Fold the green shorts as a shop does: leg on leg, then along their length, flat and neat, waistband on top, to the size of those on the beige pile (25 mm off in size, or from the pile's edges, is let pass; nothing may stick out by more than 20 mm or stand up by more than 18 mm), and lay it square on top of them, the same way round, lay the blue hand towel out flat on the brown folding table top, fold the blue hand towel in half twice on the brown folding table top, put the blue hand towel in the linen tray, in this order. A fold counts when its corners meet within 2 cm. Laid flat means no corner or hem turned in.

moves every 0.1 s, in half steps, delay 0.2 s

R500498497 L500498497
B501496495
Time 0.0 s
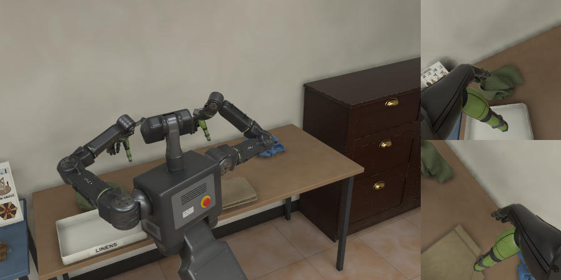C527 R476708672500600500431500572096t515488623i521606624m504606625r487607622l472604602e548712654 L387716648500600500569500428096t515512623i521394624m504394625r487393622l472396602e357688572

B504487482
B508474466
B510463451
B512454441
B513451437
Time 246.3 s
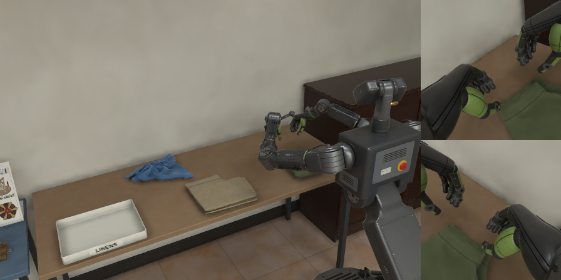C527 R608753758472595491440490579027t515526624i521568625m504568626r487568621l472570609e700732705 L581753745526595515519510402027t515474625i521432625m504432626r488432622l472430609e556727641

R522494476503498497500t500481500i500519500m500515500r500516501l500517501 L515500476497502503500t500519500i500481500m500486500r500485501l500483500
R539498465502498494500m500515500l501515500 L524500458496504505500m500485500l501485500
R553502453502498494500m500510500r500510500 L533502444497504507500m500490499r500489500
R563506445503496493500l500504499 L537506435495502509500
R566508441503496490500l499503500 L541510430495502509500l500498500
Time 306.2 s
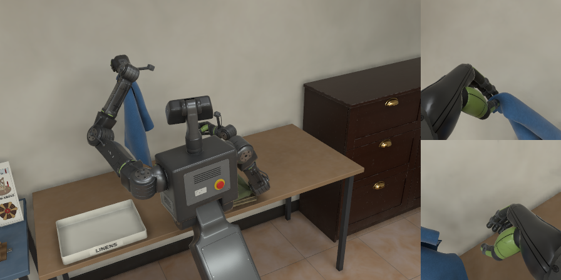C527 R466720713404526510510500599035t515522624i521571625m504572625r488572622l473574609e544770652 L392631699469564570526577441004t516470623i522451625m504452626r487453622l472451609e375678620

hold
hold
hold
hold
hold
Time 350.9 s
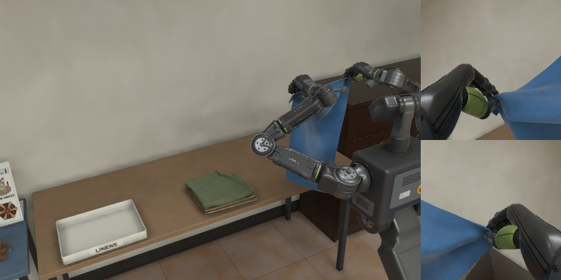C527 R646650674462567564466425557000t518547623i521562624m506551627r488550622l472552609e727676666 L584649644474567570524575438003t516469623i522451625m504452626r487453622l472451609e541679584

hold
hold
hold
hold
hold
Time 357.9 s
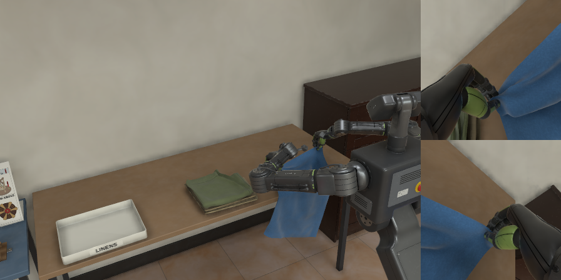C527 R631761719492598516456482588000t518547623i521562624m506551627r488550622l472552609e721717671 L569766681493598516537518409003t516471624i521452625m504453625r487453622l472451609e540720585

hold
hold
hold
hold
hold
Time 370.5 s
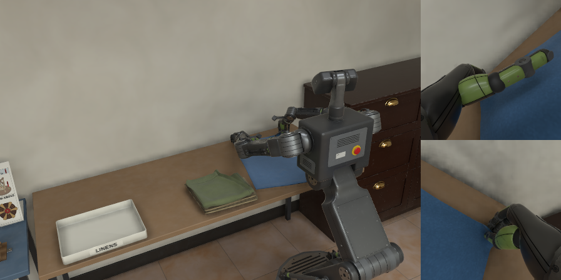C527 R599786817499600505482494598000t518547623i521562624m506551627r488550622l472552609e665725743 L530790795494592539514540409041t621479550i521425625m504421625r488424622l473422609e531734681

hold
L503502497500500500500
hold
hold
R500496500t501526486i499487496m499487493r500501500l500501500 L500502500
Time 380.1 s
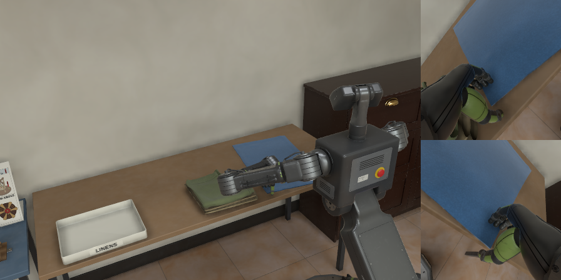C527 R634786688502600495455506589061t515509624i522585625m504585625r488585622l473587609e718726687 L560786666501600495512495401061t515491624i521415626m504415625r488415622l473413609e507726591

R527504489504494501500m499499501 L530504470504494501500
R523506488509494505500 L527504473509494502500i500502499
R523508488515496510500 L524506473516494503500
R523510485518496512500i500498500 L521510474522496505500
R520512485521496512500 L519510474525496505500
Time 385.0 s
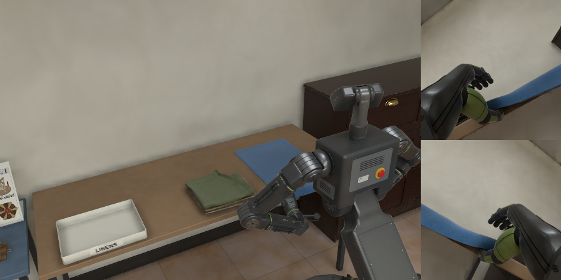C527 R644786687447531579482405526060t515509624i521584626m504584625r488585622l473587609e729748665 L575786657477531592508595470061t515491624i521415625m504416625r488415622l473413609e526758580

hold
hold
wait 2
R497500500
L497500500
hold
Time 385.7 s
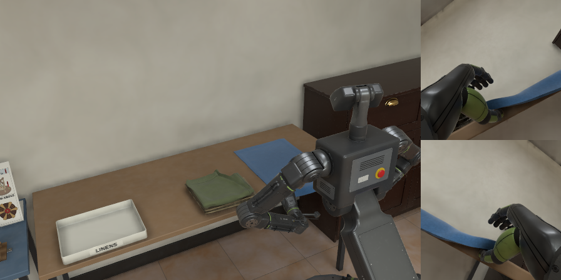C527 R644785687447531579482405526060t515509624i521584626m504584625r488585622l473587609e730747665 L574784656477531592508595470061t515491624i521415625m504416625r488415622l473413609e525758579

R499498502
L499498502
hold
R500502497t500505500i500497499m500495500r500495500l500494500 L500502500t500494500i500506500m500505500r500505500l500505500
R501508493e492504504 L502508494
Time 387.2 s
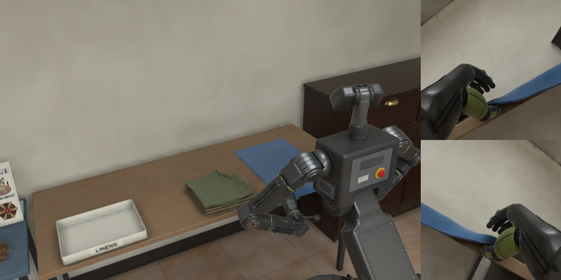C527 R644787685447531579482405526035t515521624i521570625m504571625r488570622l473571609e728749665 L575787655477531592508595470034t515479624i521430625m504430625r488430622l473429609e526759579

Rt500504500i500495500r500495500l500495500 Lt500496500i500504500m500505500r500505500l500505500
Rt500505500i500495500m500495500r500495500l500495500 Lt500496500i500504500m500505500r500506500l500505500
Rt500505500i500495500m500495500r500495500l500495500 Lt499496500i500504500m500505500r500506500l500505500
Rt500505500i500495500m500495500r500494500l500495500 Lt499496500i500504500m500505500r500506500l500505500
Rt500505500i500495500m500495500r500494500l500495500 Lt500495500i500504500m500505500r500506500l500505500
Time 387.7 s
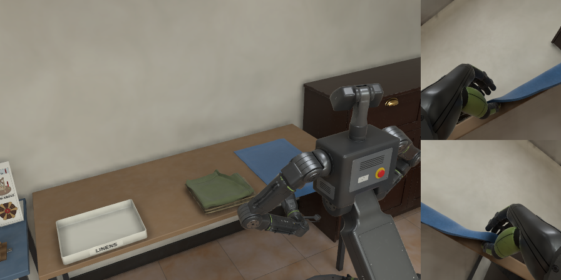C527 R644787685447531579482405526021t515527624i521562625m504564625r488562622l473563609e728749665 L575787655477531592508595470021t516473624i521436625m504438625r488438622l472437609e526759579

Rt500505500i500495500m500495500r500494500l500495500 Lt500495500i500504500m500505500r500506500l500505500
Rt500505500i500495500m500495500r500494500l500495500 Lt500495500i500504500m500505500r500506500l500505500
Rt500505500i500495500m500495500r500494500l500495500 Lt500495500i500504500m500505500r500506500l500505500
Rt500505500i500494500m500495500r500494500l500495500 Lt500495500i500504500m500505500r500506500l500506500
Rt500506500i500494499m500495500r500495499l500495500 Lt500495500i500504500m500505500r500505499l501506500
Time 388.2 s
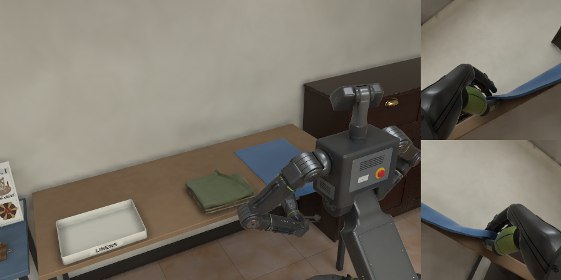C527 R644787685447531579482405526007t515534624i521555626m504556625r488553622l473555609e728749665 L575787655477531592508595470007t515466624i521442625m504446626r488447622l472445609e526759579

Rt500507500i500493498m500495500 Lt500494500i500505500m500505500
Rt500505499m500494499 Lt500493499i500505500
Rt500508498i500496499m500497499r500499500 Lt500492500i500506500m500504499
Rt502521492i499489496m501493496 Lt500496499i500506499
Rt503533486i498483493m501491495 Lt501485495i499507497m500506497
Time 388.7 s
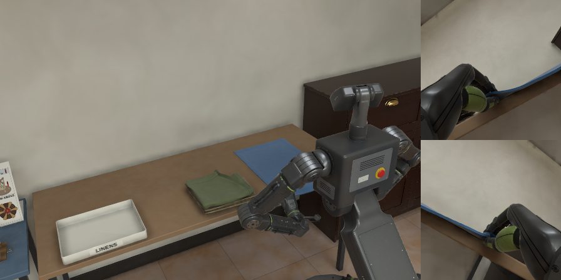C527 R644787685447531579482405526003t515534626i522551626m503552627r488547621l473549609e728749665 L575787655478531592508595470000t515464626i521447626m504450627r488453621l473451609e526759579

Rt504539482i497481491m501488494 Lt502472489i498514494m501509495
Rm501488494 Lt504461481i497519491m501511493
Lt504461481i498520491
Ri498481491 Lm501512493
hold
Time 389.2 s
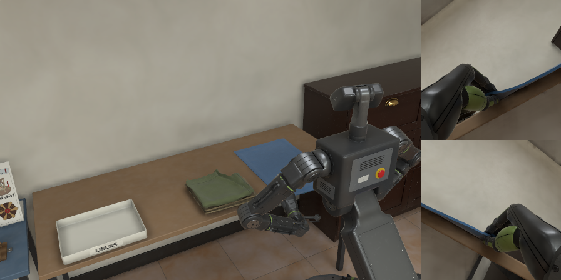C527 R644787685447531579482405526000t515536626i521550625m503553627r488547621l473549609e728749665 L575787655477531592508595470000t516461626i522448626m505451627r488453621l473451609e526759579

hold
hold
R496486502497500500500 L498488506498500499500
R492472507494500498500 L497474510494500498500
R493460515491500495500 L492458516490500497500t504467484i499518492m503509495e478478505
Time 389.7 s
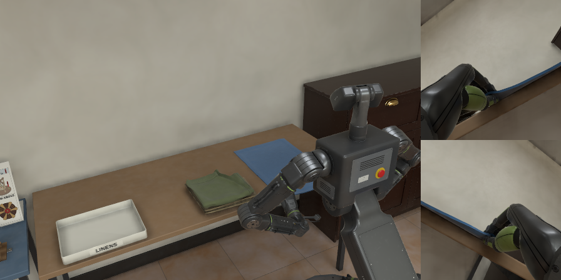C527 R644787685447531579482405526000t515537626i522550626m503554627r488547621l473549609e728749665 L575787655478531592508595470000t515461625i520448626m502452626r488453621l473451609e526759579

R494454521487500494500 L490448522488500496500t503475489i500514494m503507496
R489448527485500493500 L487444528485500493500t501480493i499511496m502506497
R484444533484500492500 L486440533484500492500
R483442537481500492500 L484442536482500490500t500480493
R484440541479500491500 L483446540479500491500e476462517
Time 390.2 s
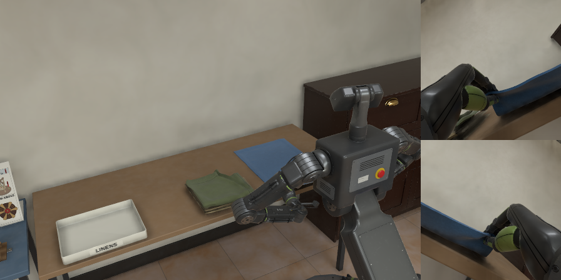C527 R642777690449541575479409535000t515537626i522550626m503554627r488547621l473549609e733741667 L573777660479541589511591461000t516461626i523448626m504451626r488453621l473451609e520753579

R483444543479500491500 L482450542479500491500
R480450543479500491500 L482450542479500491500t502478492
R479454542479500491500 L482452542479500491500t501480493
R479454545479500491500 L479452542479500491500t502478492i500512495
R479458545476500491500e495460522 L479458542478500490500e481456533
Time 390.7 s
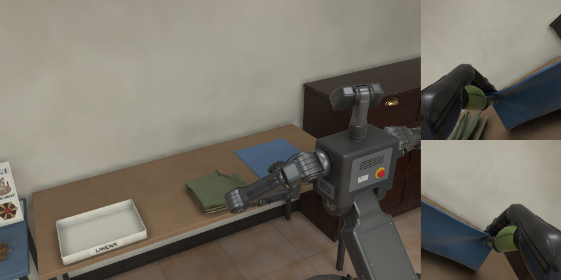C527 R637763701453559566471420552000t515537625i522550626m503554627r488547621l473549609e737728671 L568763671483559579519581444000t515461626i520447626m504451626r488453621l473451609e514743584

R480458543475500490500 L480462543476500488500
R480460543476500488500 L480462543475500490500i498513495
R480462543476500488500 L480462540475500490500t501476490i497515494m501508496
R480464543475500490500 L483464540476500488500t502473488i497517493m501509495
R482466542473500489500 L483468543474500487500t502469486i497518493e495452537
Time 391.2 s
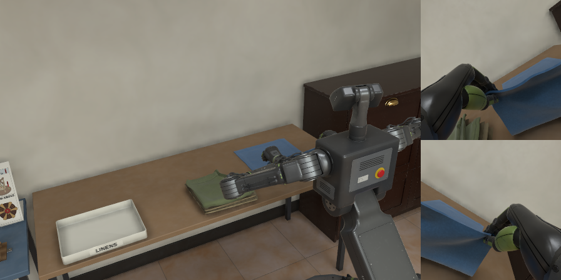C527 R631752715460578549463438569000t515538625i522550626m503553627r488547621l473549609e736718676 L563751684490577562526563427000t516461626i522447626m504451626r488453621l473451609e510731592

R481472536475500490500 L483472540476500488500t503467484i498520492m502510495
R482476532479500491500m502488494 L482474535479500491500t502470486i495517492m502509495
R485484524485500493500 L487482526482500493500t502472488i493514494
R490486518488500496500 L489484520488500496500t501481493i495511496m499506497
R495492509493500497500 L495490509495500496500t501482493i494511496
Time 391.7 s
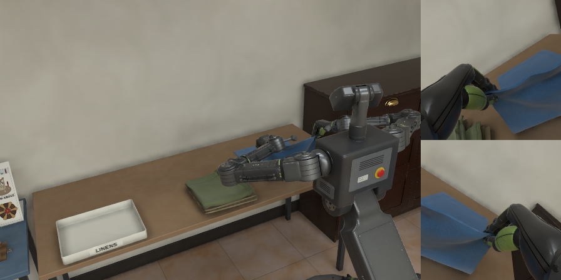C527 R626745725468590530458458581000t516538625i522551626m504553626r488547621l473549609e730710683 L558745695499590544532542415000t516459625i526448626m505451626r488453621l473451609e509720601

hold
Lt503480493i498513495
R501498496 Lt503482493i498512495
hold
hold
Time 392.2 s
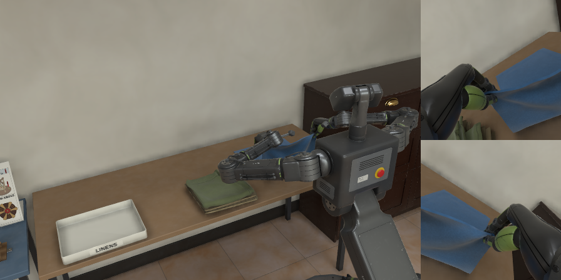C527 R625744727470592526457463582000t516538625i522551626m504553626r488547621l473549609e727709685 L557743697501591541532538413000t514459625i522447627m504451626r488453621l473451609e509718603

hold
R501496496
hold
L501498496
hold
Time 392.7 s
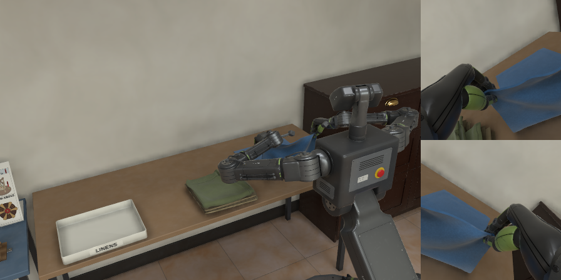C527 R625744726470592526457463582000t516538625i522551626m504553626r488547621l473549609e728709685 L557743697501591541532538413000t514459625i522446627m504451626r488453621l473451609e509718603

L500498497
hold
B501500500
B507499500
B519498500
B531498500
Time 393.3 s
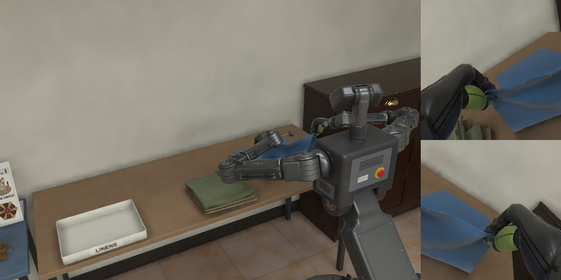C527 R625744726470592526457462582000t516538625i522551626m504553626r488547621l473549609e728709685 L557743696501591541532538414000t514459625i522446626m504451626r488453621l473451609e509718603

B541497500
B548496500
B551495500
R501498498 B551495500
B548496500
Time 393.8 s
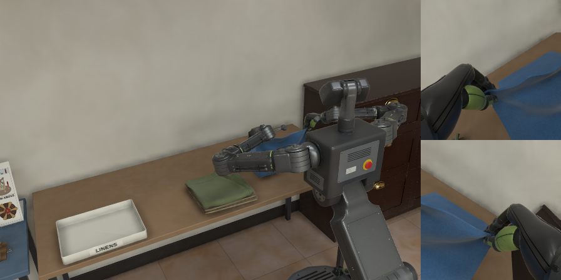C527 R618744746470592526457463582000t516538625i522551626m504553626r488547621l473549609e721709702 L550744716501591541532538413000t514459625i522446626m504451626r488453621l473451609e503718620

B543497500
B533497500
B522498500
B509499500
hold
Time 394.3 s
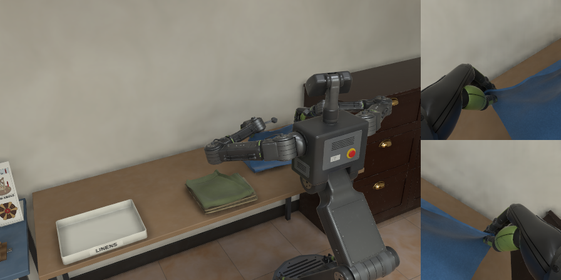C527 R610744768470592526457463582000t516538625i522551626m504553626r488547621l473549609e714709725 L543744738501592540532538413000t514459625i522446626m504451626r488453621l473451609e495718643

hold
hold
hold
hold
hold
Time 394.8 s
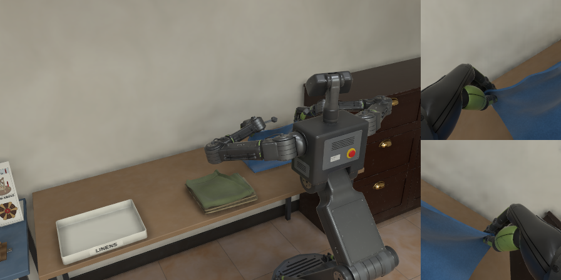C527 R611743768470592527457462582000t516538625i522551626m504553626r488547621l473549609e713709727 L543743738500591541532539414000t514459625i522446626m504451626r488453621l473451609e494718645

hold
hold
hold
hold
hold
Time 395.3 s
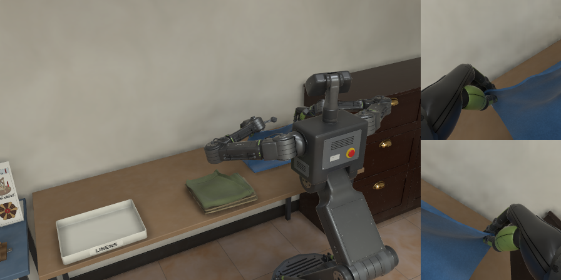C527 R610744769470592526457463582000t516538625i522551626m504553626r488547621l473549609e713709727 L543743738501591541532538413000t514459625i522446627m504451626r488453621l473451609e494718645

hold
hold
hold
hold
hold
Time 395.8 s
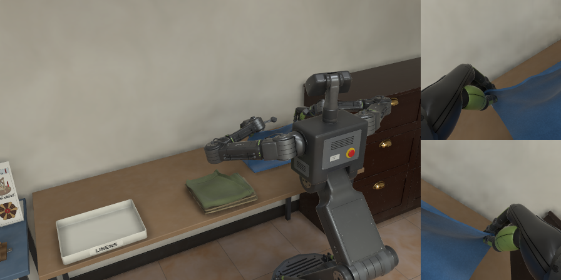C527 R610744769470592526457463582000t516538625i522551626m504553626r488547621l473549609e713709727 L543743739501591541532538413000t514459625i522446627m504451626r488453621l473451609e494718645

hold
hold
hold
hold
hold
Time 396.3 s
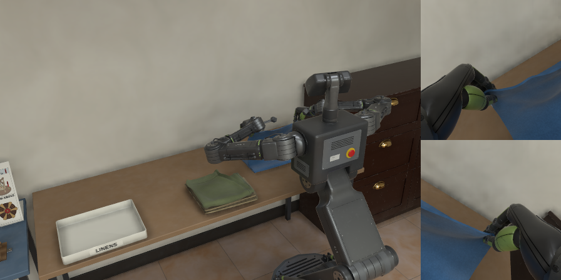C527 R610744769470592526457463582000t516538625i522551626m504553626r488547621l473549609e713709727 L543743739501591541532538413000t514459625i522446627m504451626r488453621l473451609e494718645

R498502506497500497500 L498502506497500497500
R494508513494500498500 L494508513494500498500
R490514522490500497500 L490514522490500497500
R487520526487500494500 L487518528487500494500
R487524528487500494500 L485522531485500493500
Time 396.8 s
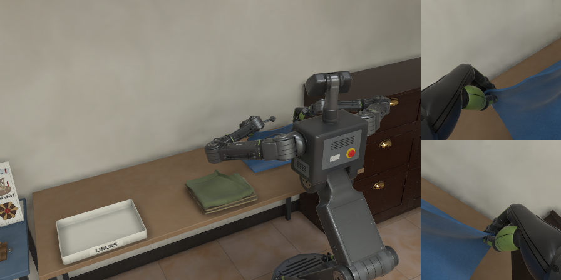C527 R610745771471593523457466584000t516538625i522551626m504553626r488547621l473549609e712709728 L542745741502593537533535412000t514459625i522446626m504451626r488453621l473451609e494718646

R488526531487500494500 L485524531485500493500t503481493i498514495
R486528530485500493500 L485526531485500493500t503482494i498513496
R487528528485500493500 L485528531485498493500t503479492i498515495m501507497
R486528527485500493500 L485530531485498493500t503475490i498516494m501508496
R487528526485502493500 L486530530485500493500t504472488i497517493m501509495
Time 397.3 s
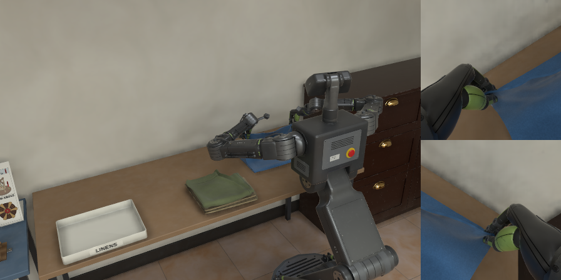C527 R606753778477597511455479587000t516538625i522551626m504553626r488547621l473549609e704709733 L538752749508597525534521408000t514459625i522447626m504451626r488453621l473451609e497718653

R487530526485500493500 L487532528487500494500t502479492i496513495m500507496
R488532524487500494500 L487534526487500494500t501481493i494511496e517500529
R490534525487500494500e463502514 L487536526485500493500
R491532526485500493500 L486532527487500494500t502480492i497513495
R491528526488500493500 L487530526488500496500t504477491i498515494m501508496
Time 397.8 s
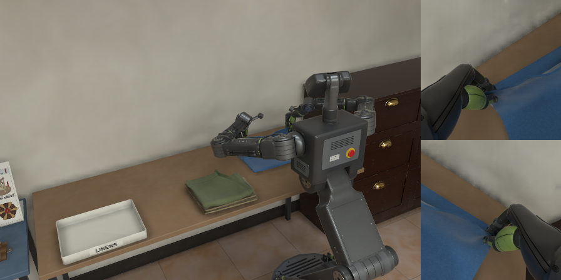C527 R603763786483598495455496589000t516538625i522551626m505553626r488547621l473549609e695711737 L534762758514599509535503407000t514459625i522447626m504451627r488453621l473451609e501719660

R491532524489500494500 L485532524488500496500t504474489i498517493m501509495
R490534522488502496500 L485534524489498494500t505471487i498519492
R488534521490502497500 L487534526491498495500t506468485i499521491m502510494
R488534521491500495500 L487536526490500497500t507465482i500522490m503510494
R490536522491500495500 L488536524490500497500
